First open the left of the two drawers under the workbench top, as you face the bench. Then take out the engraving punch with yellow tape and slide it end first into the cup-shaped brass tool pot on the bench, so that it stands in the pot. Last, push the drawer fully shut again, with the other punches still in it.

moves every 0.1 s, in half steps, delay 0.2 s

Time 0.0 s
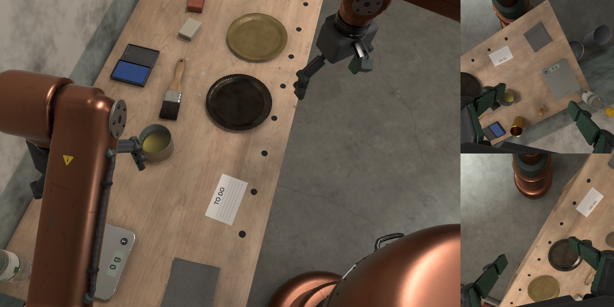C566 R557674376500600500412500452138e640633372 L443659309500600500412500452138e453632229

hold
R501494498 L501494498
R501484498e498494499 L501484498e501486498
R501468498e497484498 L501468498e504470498
R502452497e496470495 L504452498e506452497
R502442497e496458491 L504442498e507444500
R501432498e494450490 L503432499e508440502
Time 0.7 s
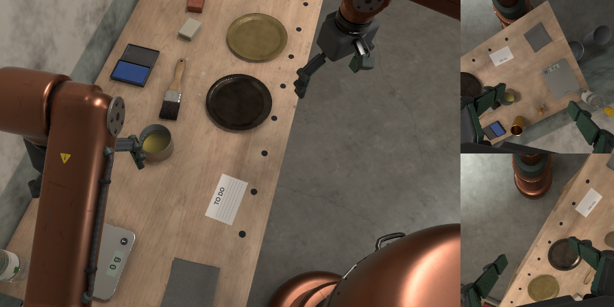C566 R557671376500600500412500452138e639632372 L443656309500600500412500452138e454630229

R502430501e495446488 L500430500e510440503
R502440501e496450491 L500438500e506444501
R501446498e498452492 L501444498e507446500
R500450500e498452492 L500448500e505448499
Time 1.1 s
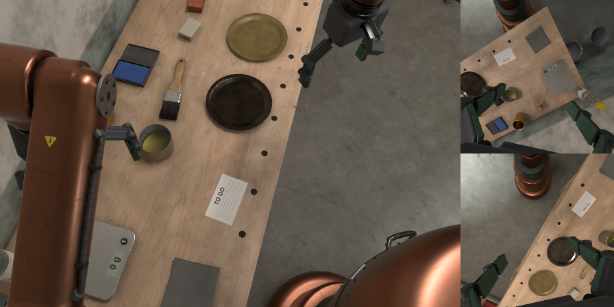C566 R557660376500600500412500452138e639623370 L443645309500600500412500452138e455619230

R500448500e498450492 L500448500e505448499
R500448500e498452492 L500448500e504448500
R500448500e500452493 L500448500e505448499
R500450500e499452495 L500450500e505448499
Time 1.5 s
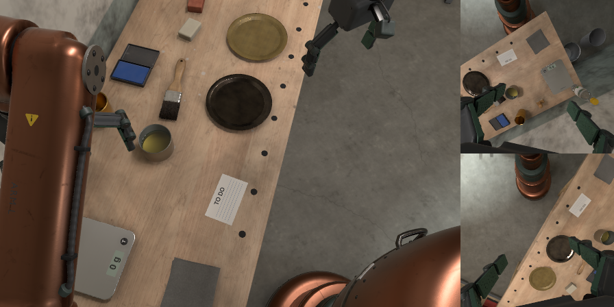C566 R557651376500600500412500452138e638615369 L443636309500600500412500452138e456610230

R500452500e499454495 L500452500e503450499
R500454500e500454496 L500454500e503450499
R500460500e502458497 L500460500e502452497
R502472501e501470498 L502472501e502464497
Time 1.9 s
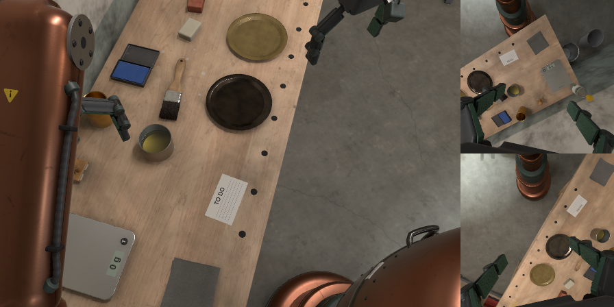C566 R557642376500600500412500452138e638606367 L443627309500600500412500452138e457601230

R502488501 L502488501
hold
hold
hold
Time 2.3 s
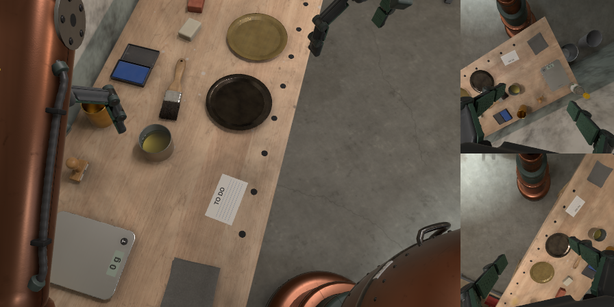C566 R557636376500600500412500452138e638600367 L443621309500600500412500452138e457594230

hold
hold
R493516505501502503500e504498500
R484538511500502507495e512504503
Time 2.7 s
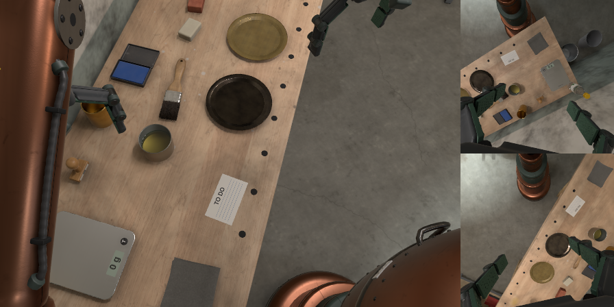C566 R557637376500600500412500452138e638601367 L443621309500600500412500452138e457594230

R475568518502504513500e518522508
R470588524502506517491
R464604530502508520500
R459612534503510523496
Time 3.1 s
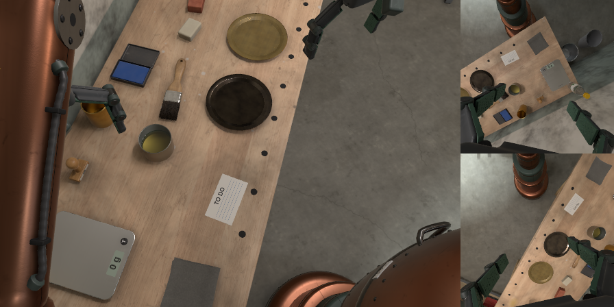C566 R554642378497600500412497453133e639602367 L443621309500600500412500452138e457594230

R455618534502510524500
R456620532502508524495
R459620530502508524500
R467622529503508527494
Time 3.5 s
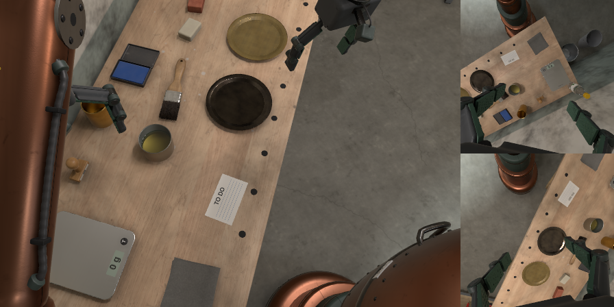C566 R547661384485599502410487457125e642613370 L443621309500600500412500452138e457594230

R482624519503510527500
R499626509503510530494
R522622494502510529500
R544618484502510529495
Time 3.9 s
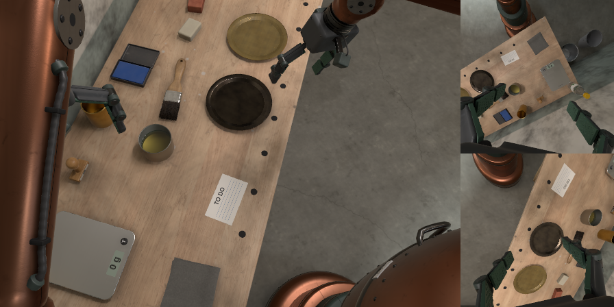C566 R541683388471596504411474462116e646627372 L443621309500600500412500452138e457594230

R562610474500508528500
R571604465501508526495
R576598461501506526500
R577596459499506525494
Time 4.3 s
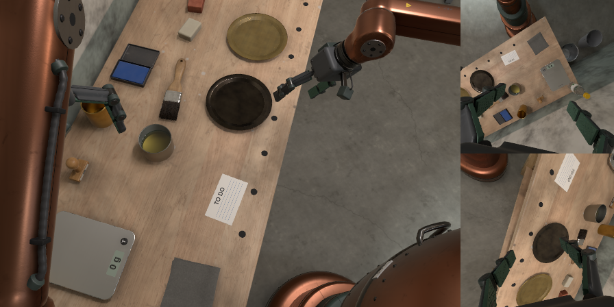C566 R547704387456589507415460467108e662641370 L443621309500600500412500452138e457594230

R574598457498506527500
R567602453499508530492
R554604444497510533500
R539604437497510537491
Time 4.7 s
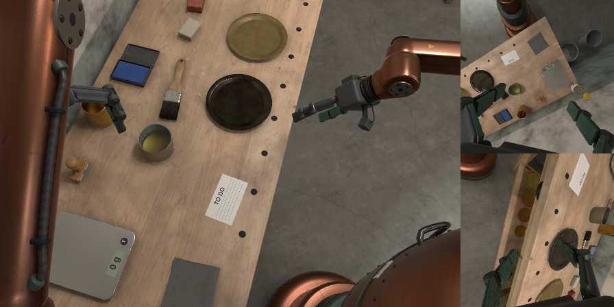C566 R560722380442581509421447470098e683652363 L443621309500600500412500452138e457594230

R518600430495510541500
R501596427495510544491
R487584423494512545500
R480574423493514544490
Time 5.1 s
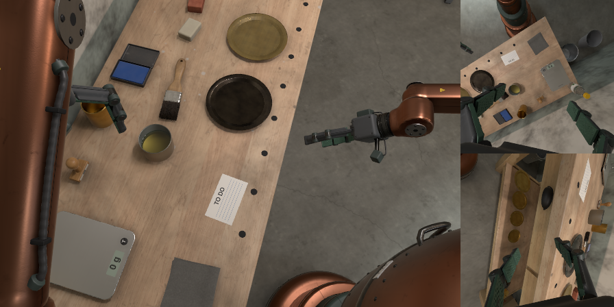C566 R568740370427567511432431476086e697665352 L443621309500600500412500452138e457594230

R476558419493514544500
R474546413491512543490
R476530407491512543500
R475518404489514542492
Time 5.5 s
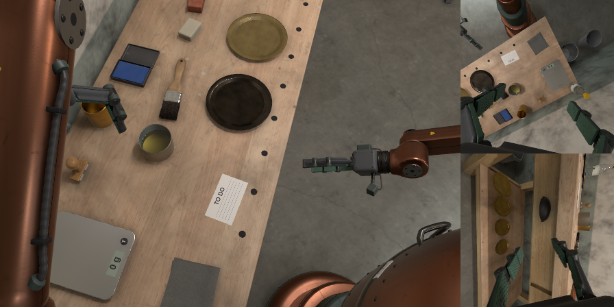C566 R565754356413546515452414484072e696677346 L443621309500600500412500452138e457594230

R467512406487514541500
R454512417487514541494
R428520444489514538500
R406530475491512534500
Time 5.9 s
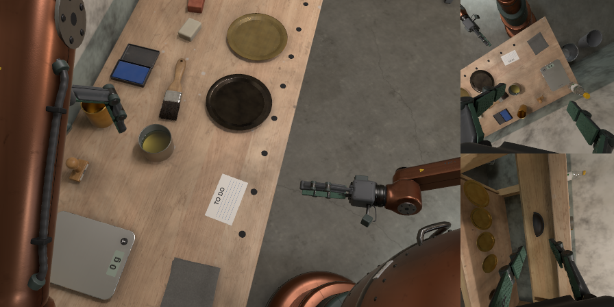C566 R560758339405523520475403493061e693692336 L443621309500600500412500452138e457594230

R393532504495510525500
R396528520497508517500
R414518524499504509500 L500500500
R432510521
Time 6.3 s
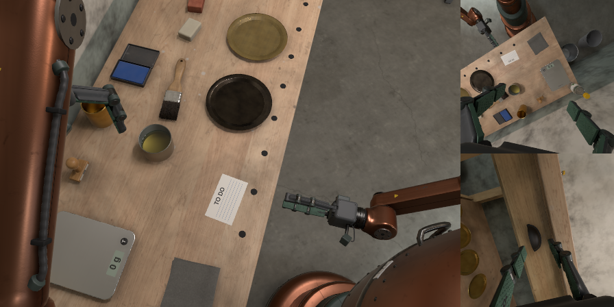C566 R545763333403503526497400499056e676706327 L443621309500600500412500452138e457594230

R454504515
R466500510
R481500505499502497500
hold
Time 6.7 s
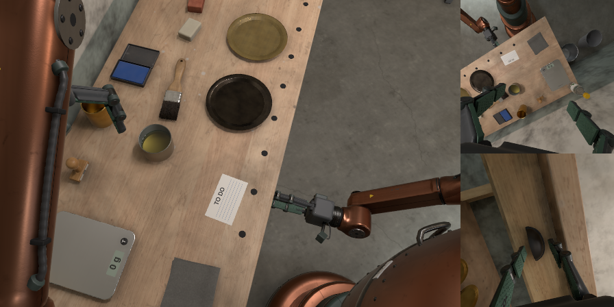C566 R532765336404499527501400499056e662710326 L443621309500600500412500452138e457594230

hold
hold
hold
R497500501
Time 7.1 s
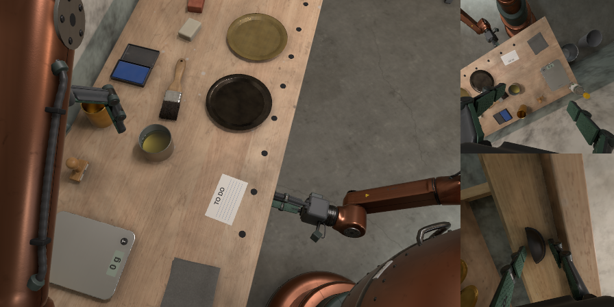C566 R529765337404500528500400500056e660710326 L443621309500600500412500452138e457594230

R493500500
R490500501
R488500500
R489500503
R489500503
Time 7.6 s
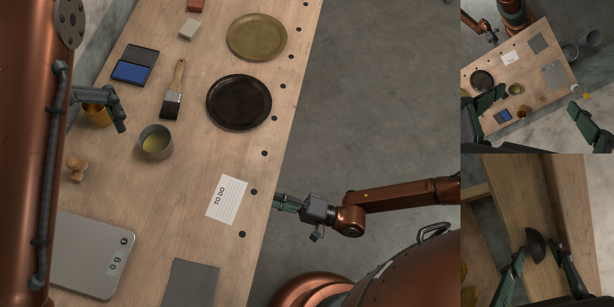C566 R529765337404500528500400500056e659711326 L443621309500600500412500452138e457594230

R491500504
R491500504
R489500503
R489500503
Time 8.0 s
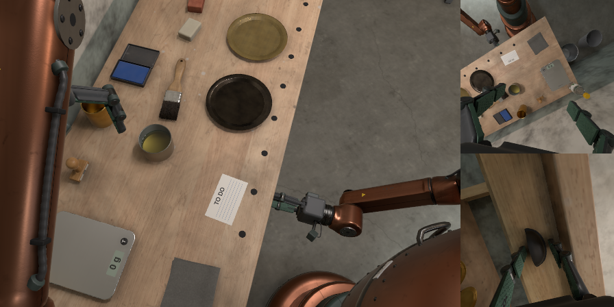C566 R527766337404500528500400500056e657711326 L443621309500600500412500452138e457594230

R489500503
R500498500
hold
hold
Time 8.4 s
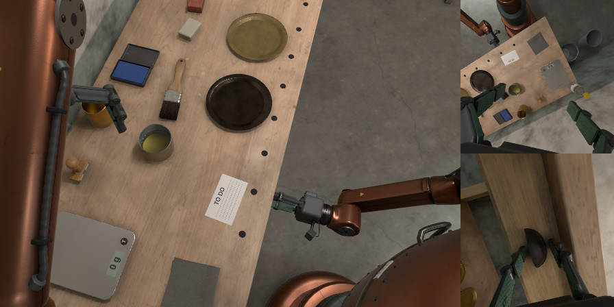C566 R526766338404500528500400500057e656711326 L443621309500600500412500452138e457594230

hold
hold
hold
R501500498500500500484
